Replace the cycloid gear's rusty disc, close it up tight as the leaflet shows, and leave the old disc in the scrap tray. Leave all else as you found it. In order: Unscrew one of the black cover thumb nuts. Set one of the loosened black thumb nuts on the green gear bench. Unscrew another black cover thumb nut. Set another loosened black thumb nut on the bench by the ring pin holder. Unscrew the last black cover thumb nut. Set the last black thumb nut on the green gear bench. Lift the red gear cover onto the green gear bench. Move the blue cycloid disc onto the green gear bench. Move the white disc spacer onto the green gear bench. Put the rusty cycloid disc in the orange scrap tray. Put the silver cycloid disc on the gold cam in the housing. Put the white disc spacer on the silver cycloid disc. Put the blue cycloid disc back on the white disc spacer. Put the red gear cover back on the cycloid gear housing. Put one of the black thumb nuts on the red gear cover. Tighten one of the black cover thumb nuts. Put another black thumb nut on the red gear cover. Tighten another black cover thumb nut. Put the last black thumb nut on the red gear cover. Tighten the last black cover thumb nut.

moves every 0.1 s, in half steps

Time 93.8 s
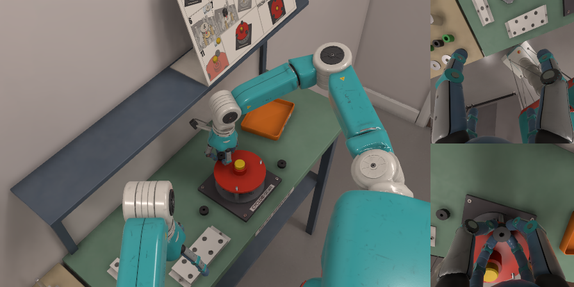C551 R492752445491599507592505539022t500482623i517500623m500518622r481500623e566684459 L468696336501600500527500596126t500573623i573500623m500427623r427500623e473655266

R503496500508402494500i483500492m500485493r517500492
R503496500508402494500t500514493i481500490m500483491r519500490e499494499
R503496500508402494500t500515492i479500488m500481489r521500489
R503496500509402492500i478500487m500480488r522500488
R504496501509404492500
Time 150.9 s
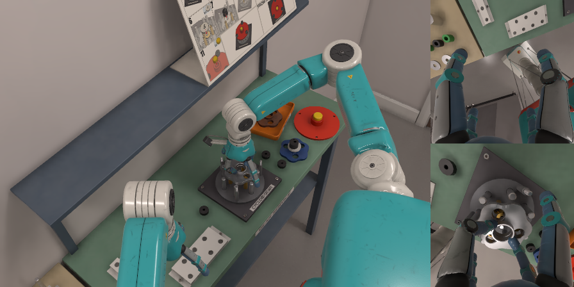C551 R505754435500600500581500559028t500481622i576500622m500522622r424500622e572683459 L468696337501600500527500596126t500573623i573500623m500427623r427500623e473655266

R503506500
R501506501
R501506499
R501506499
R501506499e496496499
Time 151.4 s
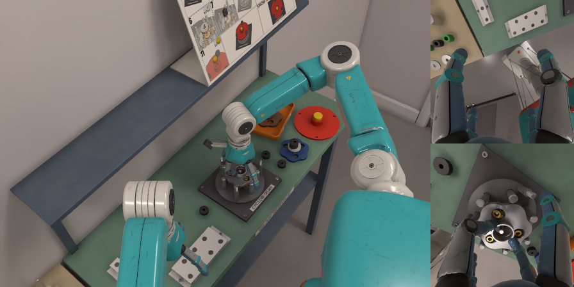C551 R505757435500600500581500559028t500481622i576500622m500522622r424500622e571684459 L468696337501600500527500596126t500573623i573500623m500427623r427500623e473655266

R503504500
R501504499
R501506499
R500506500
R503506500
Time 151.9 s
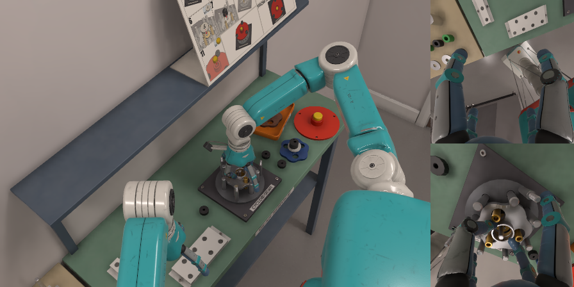C551 R505760435500600500581500559028t500481622i576500622m500522622r424500622e570684459 L468696337501600500527500596126t500573623i573500623m500427623r427500623e473655266

R503506500
R501506499
R501506499
R501506499
R501504499
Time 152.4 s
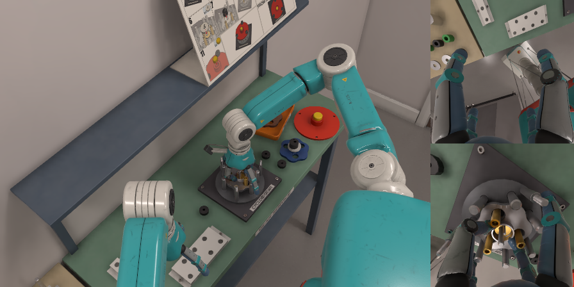C551 R505763435500600500581500559028t500481622i576500622m500522622r424500622e570686460 L468696337501600500527500596126t500573623i573500623m500427623r427500623e473655266

R501504499t500527483i499500500m500461469r501500500
R501506499
R501506499
R501506499
R503502500
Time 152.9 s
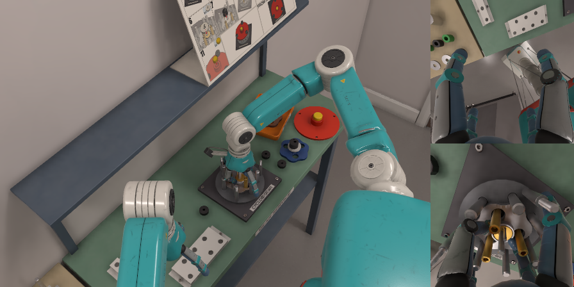C551 R505766435500600500581500559028t500481623i575500622m500522622r425500622e569687460 L468696337501600500527500596126t500573623i573500623m500427623r427500623e473655266

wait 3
R503500500t500519490m500471483
Rt500505498m500492497
Rt500499500m500501500
R500500500t500498500m500502500
Rt500497500m500503500
Rt500496500m500503500
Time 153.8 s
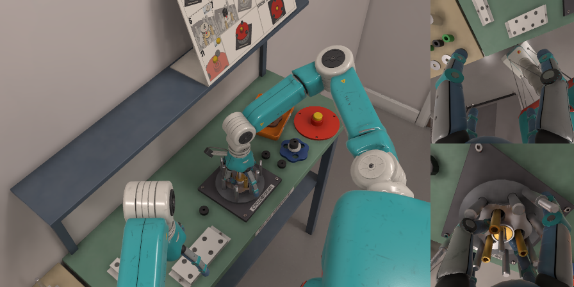C551 R505766435500600500581500559033t500478623i575500622m500525622r425500622e569687460 L468696336501600500527500596126t500573623i573500623m500427623r427500623e473655266

Rt500496500m500503500
Rt500496500m500503500
Rm500503500
Rt500497500
R503498500t500498501
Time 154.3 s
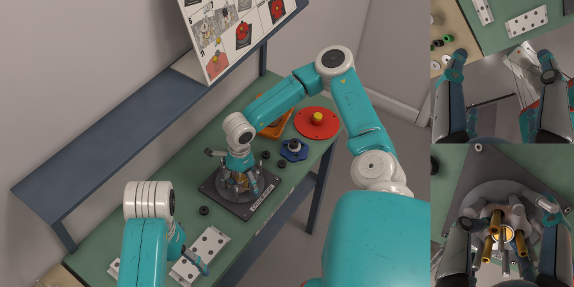C551 R505766435500600500581500559038t500475622i575500622m500527622r425500622e569687460 L468696336501600500527500596126t500573623i573500623m500427623r427500623e473655266

Rt500498501
Rt500496501i506500497m500503501r494500497
R501496499i521500486m500500501r483500490
R501492499i517500490r480500487
R500476500i515500490r485500490
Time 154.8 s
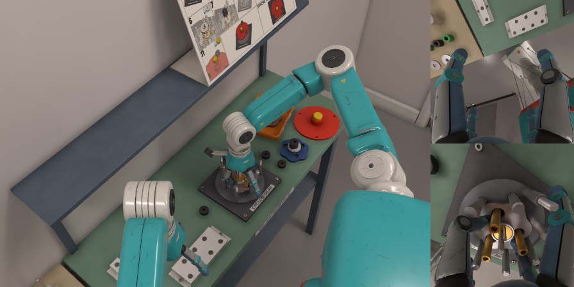C551 R505765435500600500581500559044t500471623i589500614m500529623r412500615e569687460 L468696336501600500527500596126t500573623i573500623m500427623r427500623e473655266

R500458500t500501500i507500495
R501446499r497500497
R506444505500502500500r499500499
R521458521500508500500
R541476539500516500500
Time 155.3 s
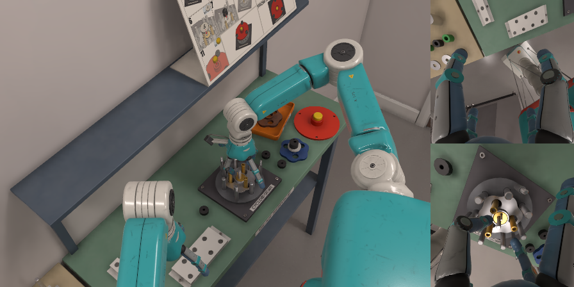C551 R507754437500600500583500556043t500472623i596500609m500528623r404500609e574681459 L468696336501600500527500596126t500573623i573500623m500427623r427500623e473655266

R561490554500526500500
R576496562500532500500
R583502563500536500500
R586508560500536500500
R587512558501536499500
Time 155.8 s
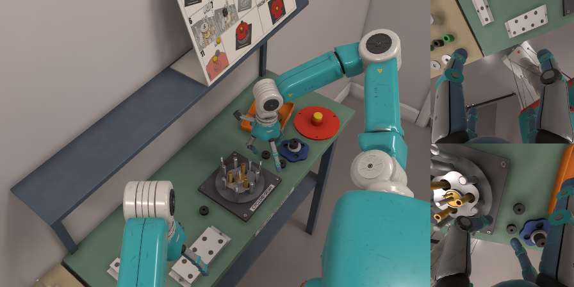C551 R527754453499600500596501530043t500472623i596500609m500528623r404500608e595673455 L468696336501600500527500596126t500573623i573500623m500427623r427500623e473655266

R588514554501536499500
R588518548500534500500
R581520542500528500500
R557522529500520500500
R532518515500512500500
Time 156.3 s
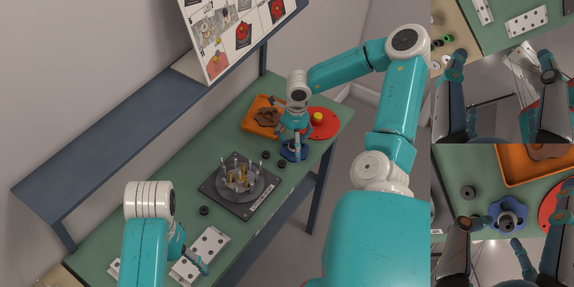C551 R548760465500600500600500501043t500472623i596500609m500528623r404500608e607666449 L468696336501600500527500596126t500573623i573500623m500427623r427500623e473655266

R513510506
hold
hold
R501506499t500498500m500502500
R501516499t500496500m500504500
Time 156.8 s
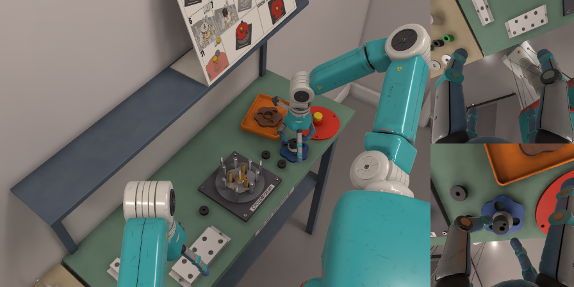C551 R550762466500600500600500499043t500472623i596500609m500528623r404500608e607666449 L468696336501600500527500596126t500573623i573500623m500427623r427500623e473655266

R500522500501500499500
R500524500
R501526499m500501500
R503526500
R503516500
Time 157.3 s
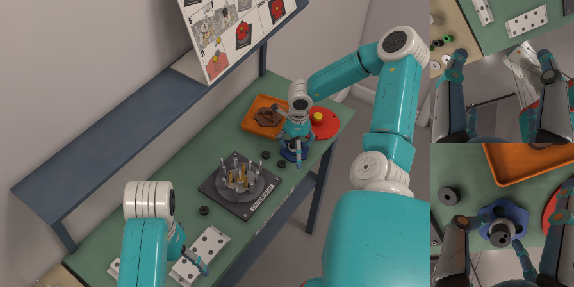C551 R550769466501600500600499499050t500468623i596500609m500532623r404500608e604669452 L468696336501600500527500596126t500573623i573500623m500427623r427500623e473655266

hold
hold
hold
Rt500505500m500495500
hold
hold
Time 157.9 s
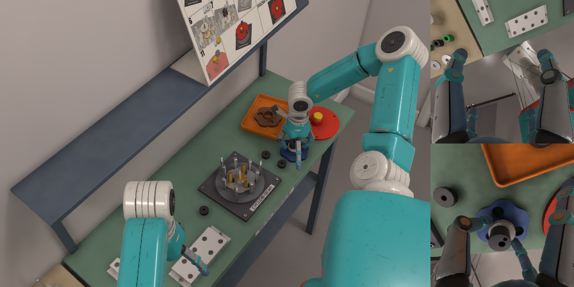C551 R550770466500600500600500499044t500471623i596500609m500529623r404500608e603669452 L468696336501600500527500596126t500573623i573500623m500427623r427500623e473655266

Rt500505500m500495500
R500498500m500495500
Rt500505500m500495500
Rt500503499m500496499
Rt500507497i498500502m500488495r503500503
Rt500512494i495500504m500481491r505500504
Rt500513494i493500505m500480491r505500504
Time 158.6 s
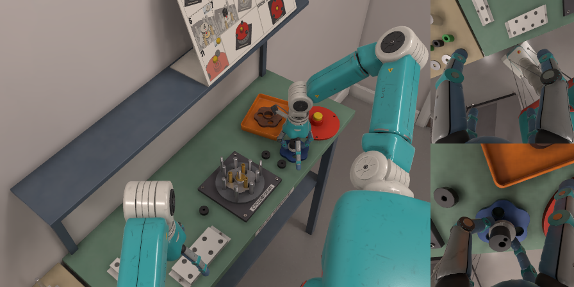C551 R550770466500600500600500500036t500475623i593500611m500525623r407500611e603669452 L468696336501600500527500596126t500573623i573500623m500427623r427500623e473655266

Rt500514494i494500505m500480491r505500504
R501494499i495500504r505500504
R501492499i494500504r505500504
R500490500r506500504
R496482499500498500500i495500503r506500504
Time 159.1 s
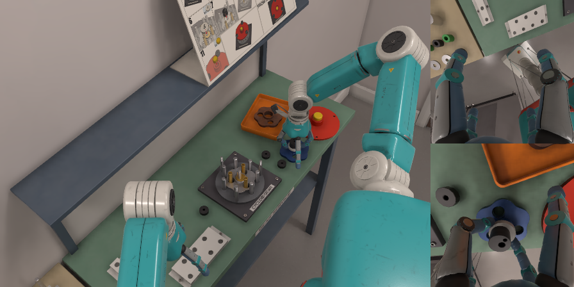C551 R550769466501600500600499500035t500476623i584500617m500525623r414500617e604669452 L468696336501600500527500596126t500573623i573500623m500427623r427500623e473655266

R487470497500494500500i494500503
R468460488500486500500i494500503r505500503
R445456478499480501500
R429458469499476501500i495500502
R421464462500472500500
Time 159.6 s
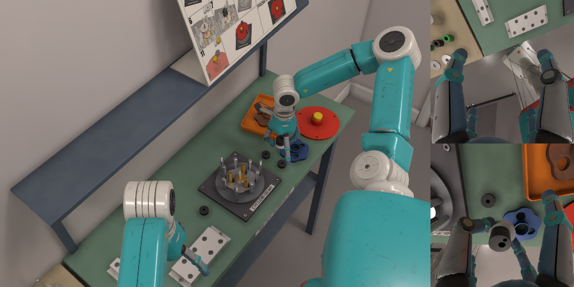C551 R536759461500600500599500517035t500476623i577500621m500525623r419500620e601670453 L468696336501600500527500596126t500573623i573500623m500427623r427500623e473655266

R419468455500468500500
R422472450500468500500
R424476444500468500500
R425480439499468501500e431520514
R431486436499472501500
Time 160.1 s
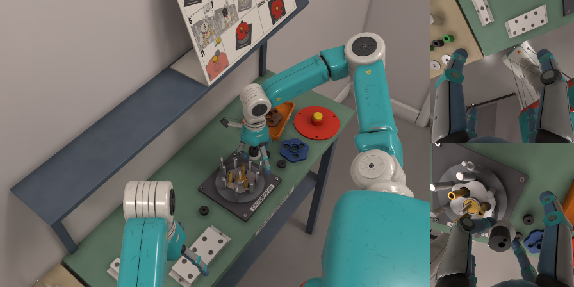C551 R514753446500600500589500546035t500476623i576500621m500525623r420500620e585677458 L468696337501600500527500596126t500573623i573500623m500427623r427500623e473655266

R438490434500474500500
R454500443500480500500
R472506459499488501500
R489506477499494501500
R497502492
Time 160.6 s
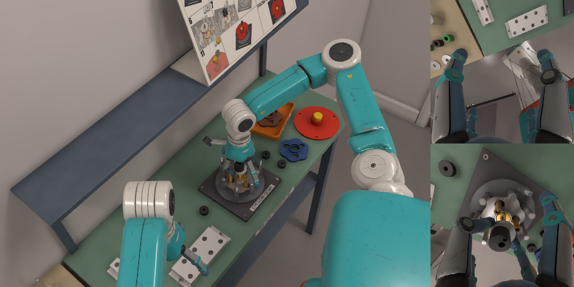C551 R505754434500600500582500557035t500476623i576500621m500525623r420500620e572682459 L468696336501600500527500596126t500573623i573500623m500427623r427500623e473655266

R501498499
hold
hold
R500498500
R501502501
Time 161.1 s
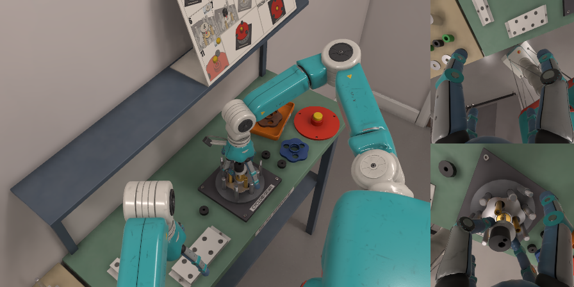C551 R505754434500600500582501557035t500476623i576500621m500525623r420500620e571682459 L468696336501600500527500596126t500573623i573500623m500427623r427500623e473655266

R501504501
R501506501500502500500
R501508499
R501508499
R503508500
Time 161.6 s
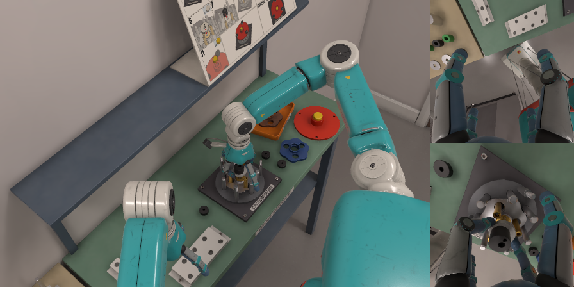C551 R505757435500600500582501557035t500476623i576500621m500525623r420500620e571683459 L468696336501600500527500596126t500573623i573500623m500427623r427500623e473655266

R503508500
R501508499
R501508499
R500508500
R501508501
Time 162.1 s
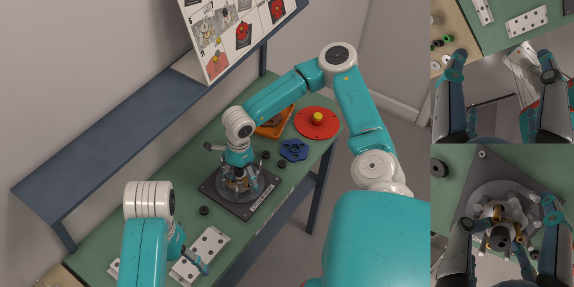C551 R505760435500600500582500557035t500476623i576500621m500524623r420500620e570684459 L468696336501600500527500596126t500573623i573500623m500427623r427500623e473655266

R503508500
R501508499
R501508499
R503508500
R501508501
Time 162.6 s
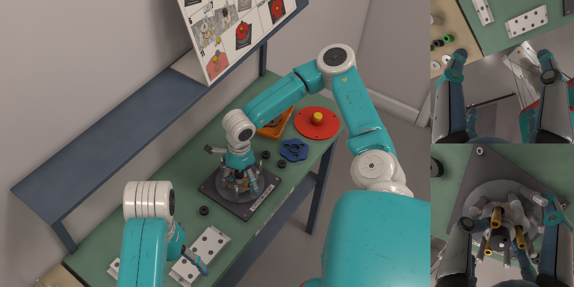C551 R505763435500600500582500557035t500476623i576500621m500524623r420500620e570686459 L468696336501600500527500596126t500573623i573500623m500427623r427500623e473655266

R500508500
R501506499
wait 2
Rt500510496m500485494r501500500
Rt500504499m500495499
Rt500499500m500501500r499500500
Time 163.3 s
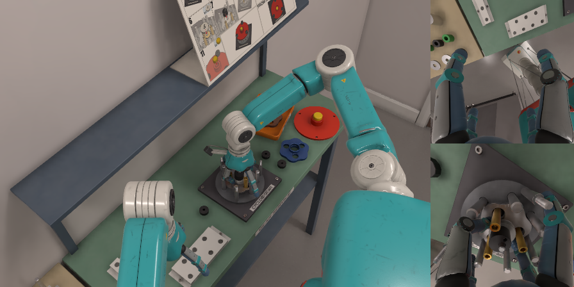C551 R505764435500600500582500557036t500475623i576500621m500525623r421500620e569686460 L468696336501600500527500596126t500573623i573500623m500427623r427500623e473655266

Rt500498500m500502500r499500500
Rt500497500m500503500
Rt500497500
Ri501500499m500502500r499500499
Ri509500496m500502500r493500496
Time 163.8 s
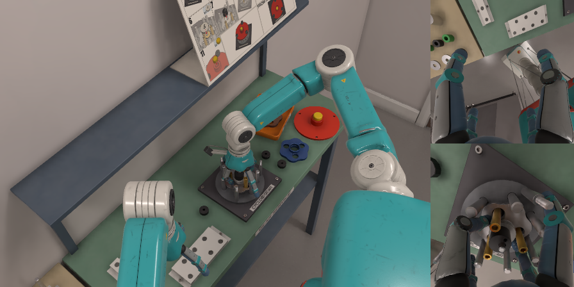C551 R505765435500600500582500557044t500471623i576500621m500528623r419500620e569686460 L468696336501600500527500596126t500573623i573500623m500427623r427500623e473655266

Rt500499500i512500494r489500492
R501496501t500499500i515500491r488500492
Ri511500492m500501500r490500492
R500494500i509500493
R501492499
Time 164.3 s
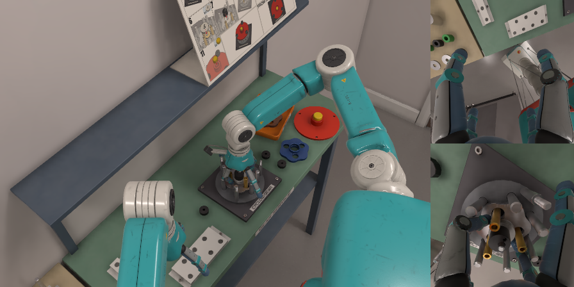C551 R505764435500600500582501557046t500470623i594500611m500530623r406500610e569686460 L468696336501600500527500596126t500573623i573500623m500427623r427500623e473655266

R501482499r498500498
R501468499
R501456499i501500499r499500499
R504452504
R518460519500506500500
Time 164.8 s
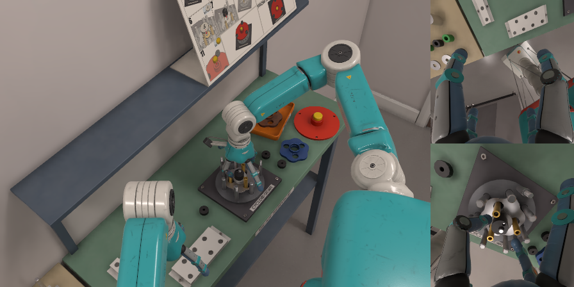C551 R505755435499600500583501556046t500470623i596500609m500530623r404500609e571683459 L468696336501600500527500596126t500573623i573500623m500427623r427500623e473655266

R536474537500514500500
R560488556500524500500
R578498566500532500500
R585506567501536499500
R588512564501536499500
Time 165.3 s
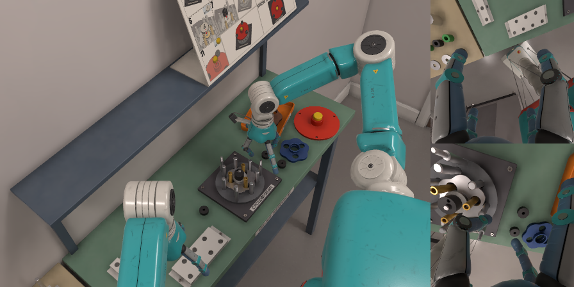C551 R524754452500600500595500532046t500470623i596500609m500530623r404500609e590675457 L468696336501600500527500596126t500573623i573500623m500427623r427500623e473655266

R592520559500538500500
R593524555500538500500
R590532550500534500500
R581538542500530500500
R557538526501522499500
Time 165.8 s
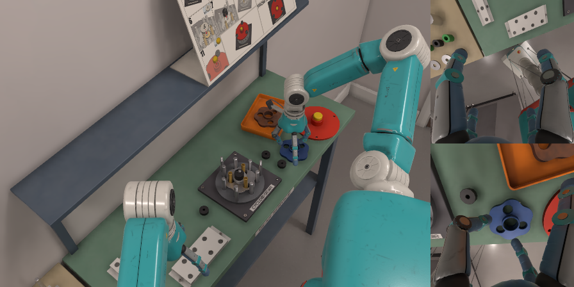C551 R548763465500600500600500500046t500470623i596500609m500530623r404500609e605668451 L468696336501600500527500596126t500573623i573500623m500427623r427500623e473655266

R532532515501514499500
R513518506
hold
R501500499
hold
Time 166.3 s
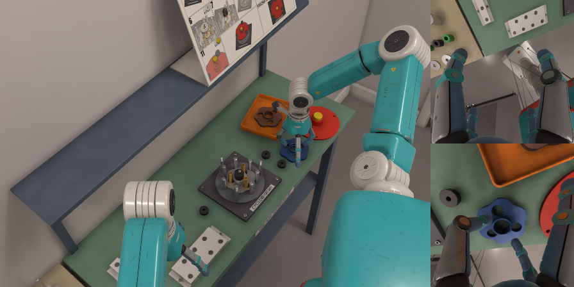C551 R550767467500600500600500496046t500470623i596500609m500530623r404500609e604668451 L468696336501600500527500596126t500573623i573500623m500427623r427500623e473655266

hold
R501506499
R501516496
R503520497
R501518499
